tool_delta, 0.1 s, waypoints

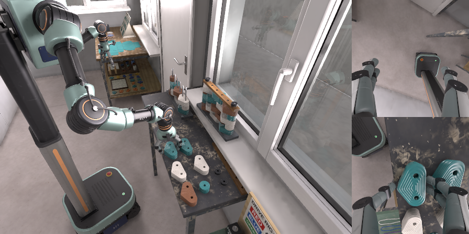R -34 754 694, 10 99 3, 95 -10 31, 63, tips 0 -40 145, 12 40 147, -12 39 146. L -478 605 1378, 0 100 0, 65 0 -76, 126, tips 0 75 145, 12 -74 147, -12 -74 147. Base. Camera 782, 0 62 78, 100 0 0

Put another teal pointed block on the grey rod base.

R501500500500500500499t500500500i500500499m500500500 L500500500500500500500 B500500500
